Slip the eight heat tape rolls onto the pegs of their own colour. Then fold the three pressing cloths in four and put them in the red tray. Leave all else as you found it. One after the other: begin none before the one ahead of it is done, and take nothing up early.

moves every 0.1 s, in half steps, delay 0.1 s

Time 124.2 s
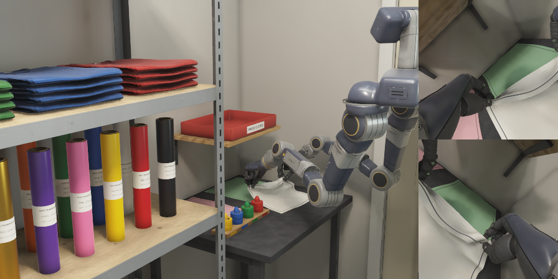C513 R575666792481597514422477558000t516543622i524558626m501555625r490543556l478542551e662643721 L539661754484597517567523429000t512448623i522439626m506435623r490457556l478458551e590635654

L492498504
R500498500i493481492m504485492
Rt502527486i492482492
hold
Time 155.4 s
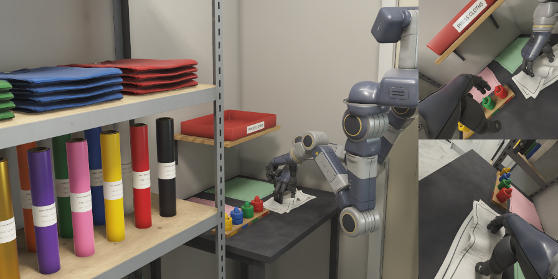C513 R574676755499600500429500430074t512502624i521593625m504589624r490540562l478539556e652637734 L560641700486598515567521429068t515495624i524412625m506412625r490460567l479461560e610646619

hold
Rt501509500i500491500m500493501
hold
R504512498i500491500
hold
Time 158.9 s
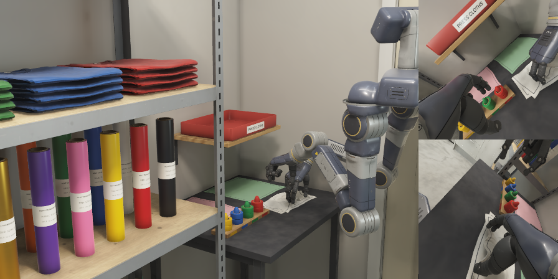C513 R584672745497600504430500429080t515499624i524595626m507594625r490541566l479539559e661643724 L560641700486598515567521429068t515495624i524412625m506412625r490460567l479461560e610646619

R500524502
R500522500502500502500
R500512498
hold
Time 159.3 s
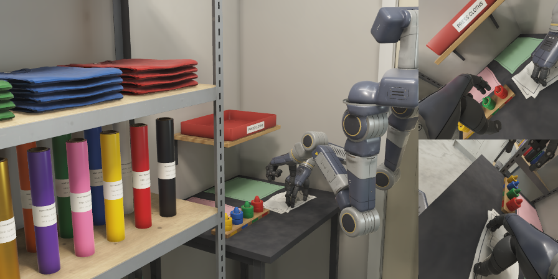C513 R584676746494600505430500429080t515499624i524594626m507594625r490541566l479539559e663643722 L560641700486598515567521429068t515495624i524412625m506412625r490460567l479461560e610646619

R502504498
hold
Rm499501500
Rt501508500i498493500m497493500
Rt503524501i498485501m497488501
Rt504529501i499486501m498490502
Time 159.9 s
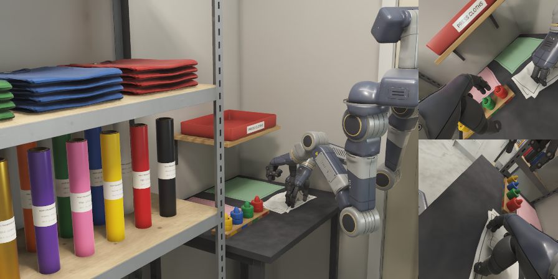C513 R584676746494600505430499429069t516505625i522589626m504589625r490541566l479539559e663643722 L560641700486598515567521429068t515495624i524412625m506412625r490460567l479461560e610646619

Rt503525500i500488500m499491501
Ri500488500m500490501
R500508496i499489500m500489500
Ri499490500m500489500
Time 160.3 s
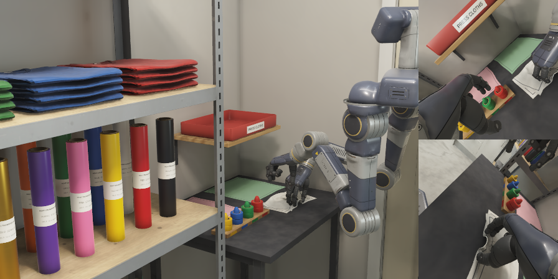C513 R584675746494600506430500429039t517523626i522576627m503578627r490541566l479539559e662643723 L560641700486598515567521429068t515495624i524412625m506412625r490460567l479461560e610646619

Ri499489499m501489499
Ri500489498m501489498
Ri500490499
hold
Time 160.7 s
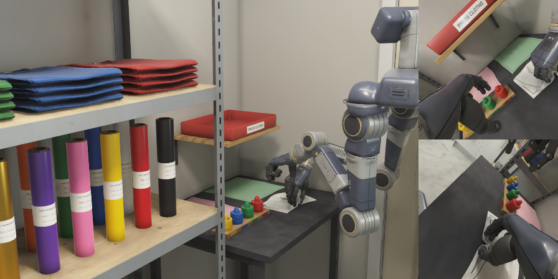C513 R583675745494600505430499429025t518529625i522572627m504565626r490541566l479539559e662643722 L560641700486598515567521429068t515495624i524412625m506412625r490460567l479461560e610646619

hold
hold
hold
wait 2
R506496502500500496500
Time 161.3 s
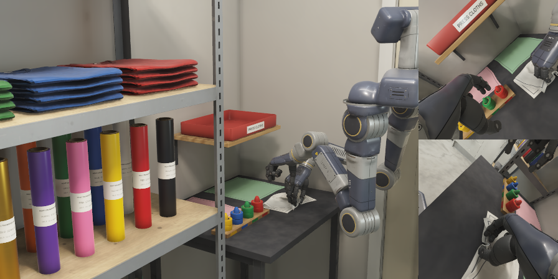C513 R583675745494600505430499429024t519529625i522572627m504564625r490541566l479539559e662643722 L560641700486598515567521429068t515495624i524412625m506412625r490460567l479461560e610646619

R506484502
R502464502500500496500 L502498500
R500454500498500496500
R500460498
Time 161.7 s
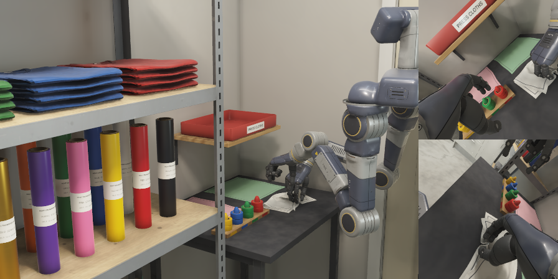C513 R584670746496600504430500429019t519530625i521564626m504564625r490541566l479539559e661642725 L560641700486598515567521429068t515495624i524412625m506412625r490460567l479461560e610646620

R500474498
R500486498500500498500
hold
hold
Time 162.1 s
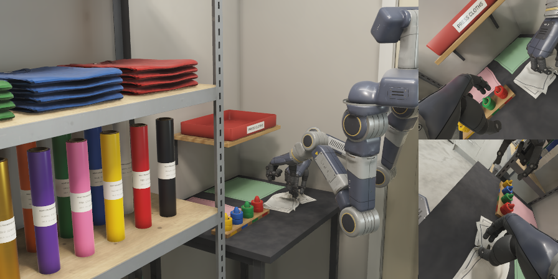C513 R584666746498600503430500429019t519530625i521564626m504564625r490541566l479539559e659642726 L560641700486598515567521429068t515495624i524412625m506412625r490460567l479461560e610646620

hold
R492500504t496496500i502504500m502504500
R483498513498500498500t496488500i502513500m502513500
R473496520t497480499i502520499m502519500e480482533
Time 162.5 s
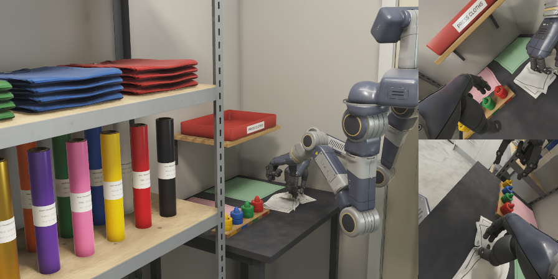C513 R582666747498600503430500429024t517527625i522566626m505567625r490541566l479539559e658641728 L560641700486598515567521429068t515495624i524412625m506412625r490460567l479461560e610646619

R469496524498500498500
R475496522498500498500t500491500i500508500m500508500
R483496511498500498500
hold
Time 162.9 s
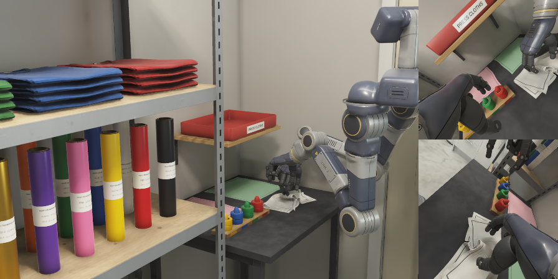C513 R577665751500600500430500429060t515509624i524584625m506584625r490541566l479539559e653637734 L560641700486598515567521429068t515495624i524412625m506412625r490460567l479461560e610646619

hold
hold
hold
hold
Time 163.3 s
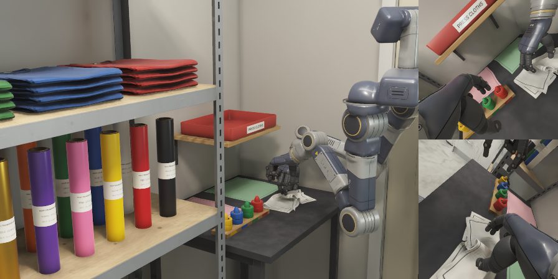C513 R576665751500600500430500429060t515509625i523584626m506584625r490541566l479539559e653637734 L560641700486598515567521429068t515495624i524412625m506412625r490460567l479461560e610646619

hold
R504504498502500502500t500508500i500493500m500492500
R508510496504500504500t500503500i500499500m500498500
R510518493504500506500t501515498i500494499m500493498r500500498l500500498
R510522493504500506500t500504500i500495500m500495500r499500500l500499500
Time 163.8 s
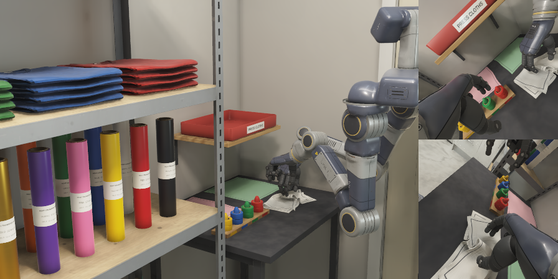C513 R577667751498600502430500429049t515516624i523580625m506579625r490541566l479539559e655638732 L560641700486598515567521429068t515495624i524412625m506412625r490460567l479461560e610646619

R508526496t500503500l500500501
R504528498i500499500m500499501r500500501
R500526500t501514498i500493499m500495499r500500498l500500499
R500522500t500501500i500497500m500498500r500499500l501500500
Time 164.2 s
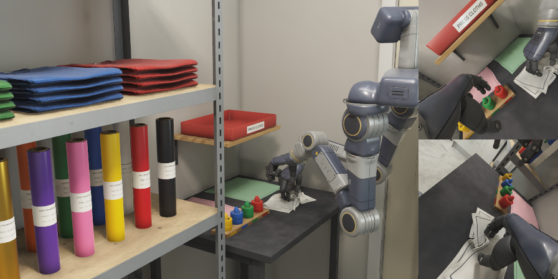C513 R578673751497600504430500429037t515522624i523574625m506574625r490541566l478539559e657640730 L560641700486598515567521429068t515495624i524412625m506412625r490460567l479461560e610646619

R502516500t500509498i500494499m500494499r500500499l501500499
R502512498t499494501i500502501m500501501r500500501l500500501
Ri500502500
Rt500493501
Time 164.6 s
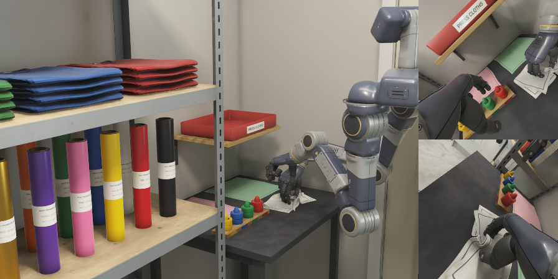C513 R578676751496600504430500429033t515524624i523571625m506572625r490540566l478539560e658640729 L560641700486598515567521429068t515495624i524412625m506412625r490460567l479461560e610646619

Ri501503501m500501500
Rt500494501i501504501
Rt500492500i498506500m498508499
Rt499488500i497515501m498511501
Ri498515501m498512501
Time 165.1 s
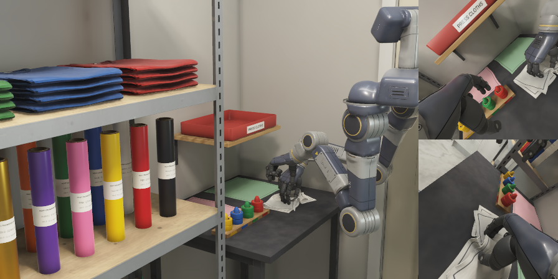C513 R578676751496600504430500429045t515517624i522576625m505580625r490540566l478539560e657640730 L560641700486598515567521429068t515495624i524412625m506412625r490460567l479461560e610646619

Ri499515500m499512500
R502506498i500514499
Ri500511499
Ri500507500
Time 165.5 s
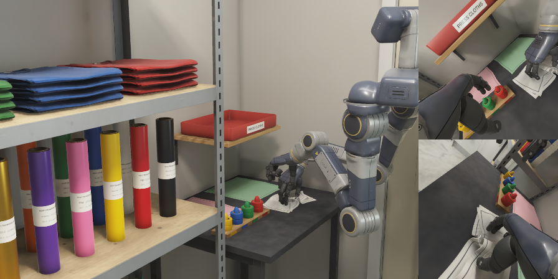C513 R578676751496600504430500429065t514511624i521592625m504591625r490540566l478539560e658640729 L560641700486598515567521429068t515495624i524412625m506412625r490460567l479461560e610646619

Ri500504500
R502504498500500500500
hold
hold
R502494498
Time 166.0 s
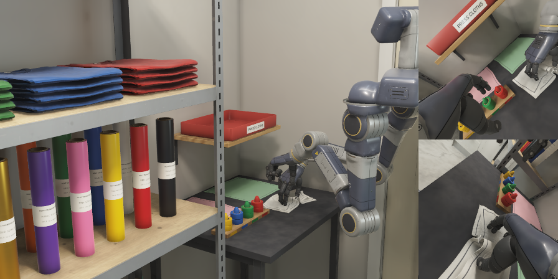C513 R578676751496600504430500429067t514511624i521594626m504591625r490540566l478539560e658640729 L560641700486598515567521429068t515495624i524412625m506412625r490460567l479461560e610646619

R502486498498500498500
R500478498
R498478500
R500486500
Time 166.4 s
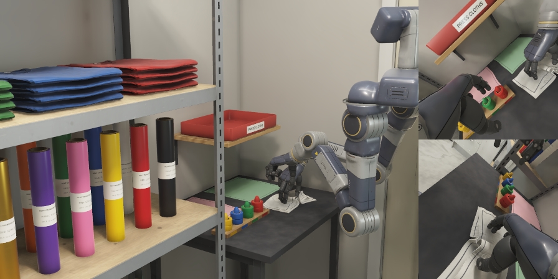C513 R578672751497600503430500429069t514510624i521596625m504592625r490540566l478539560e657639730 L560641700486598515567521429068t515495624i524412625m506412625r490460567l479461560e610646619

hold
R502498498
R500498498500500498500
hold
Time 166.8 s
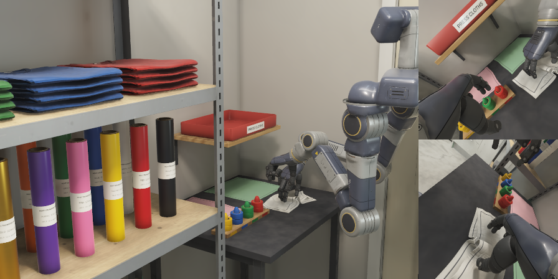C513 R578672751497600503430500429069t514510624i521596625m504592625r490540566l478539560e656639731 L560641700486598515567521429068t515495624i524412625m506412625r490460567l479461560e610646619

hold
R500498502498500500500t501504500i503496500m503496500
R498498504t501511500i503488500m503488500
R496498506498500498500t501511500i502488500m502488500
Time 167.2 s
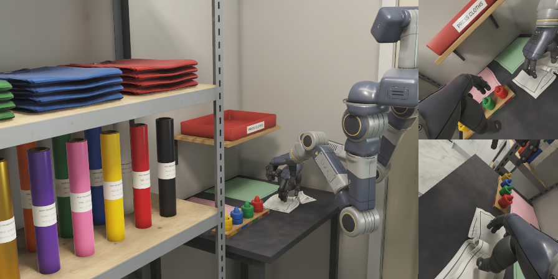C513 R577671751498600502430500429059t515514624i523590625m506587625r490540566l478539560e656639732 L560641700486598515567521429068t515495624i524412625m506412625r490460567l479461560e610646619

R494500506496500496500t500509500i501488500m500488500
R496506504t500501500i500488500m500489500
R500512500t500501500i500488500m500495500
R502514498t500502500i500495500m500496500
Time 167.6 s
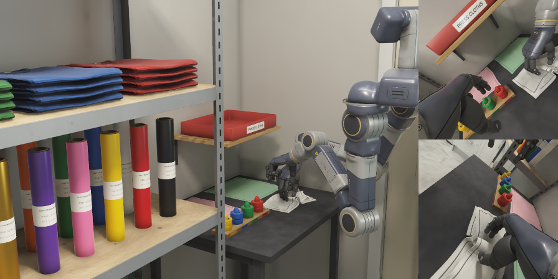C513 R576673753500600500430500429037t515521624i524574625m506572625r490540566l478539560e654638733 L560641700486598515567521429068t515495624i524412625m506412625r490460567l479461560e610646619

R504512498t500501500
R502510496t501512498i499495499m500492498r500500498l501500498
R502508496t500503499i500497499m500498499r500500499l501500500
Rt501507498i500495499m500496499r500500498l500500498
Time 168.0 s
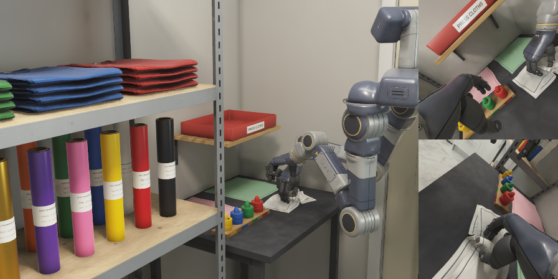C513 R577675752500600500430500429025t515528623i523569625m506567624r490540565l479539559e655638732 L560641700486598515567521429068t515495624i524412625m506412625r490460567l479461560e610646619

Rt501506499i500495500m500497500r500500497l500500497
Rt500504500i500497500m500498500l501500497
Rt500500501r500500497l501501497
Rt500501500i500499500m500499500r500501497
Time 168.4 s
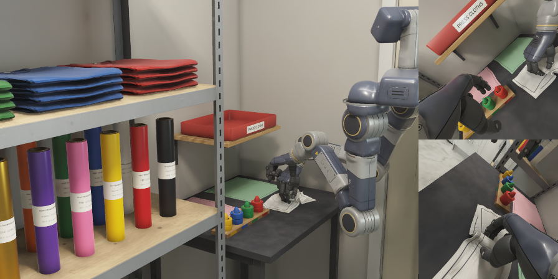C513 R577676752500600500430500429019t516531623i523565625m506565624r490540562l479539556e655638732 L560641700486598515567521429068t515495624i524412625m506412625r490460567l479461560e610646619

Rt501512497i499493499m500493498
R500500500t502523491i498487496m499488495l500501499
Rt503527488i498485495m499486494r500501498l500501498
Rt502521490i499488496m499489496r500501497
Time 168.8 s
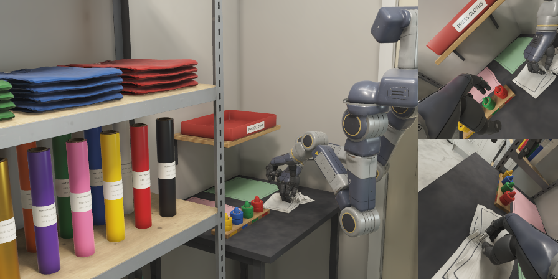C513 R577676752500600500430500429001t517542620i522558623m506559622r490541559l479541554e655638732 L560641700486598515567521429068t515495624i524412625m506412625r490460567l479461560e610646619

Rl500501498
Rt502521490i498488496m500488495r500501498
Rt502522489i498487495m500487494
Ri498486495l500500499
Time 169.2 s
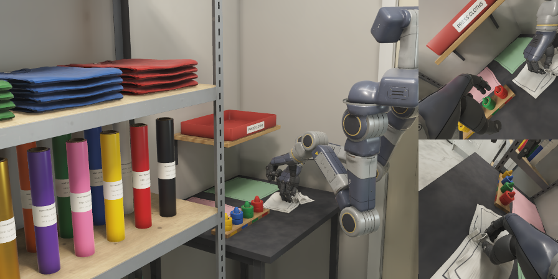C513 R577675752499600500430500429001t517542621i523558624m506558623r490542557l478542551e655638732 L560641700486598515567521429068t515495624i524412625m506412625r490460567l479461560e610646619

Rt502523489m499486494r499501499
hold
Rt502524488i498486494
Rt502525488i498485494m499485493
R502500498
R502496498
R502490498t502526487i496484493
R502482498m498485492
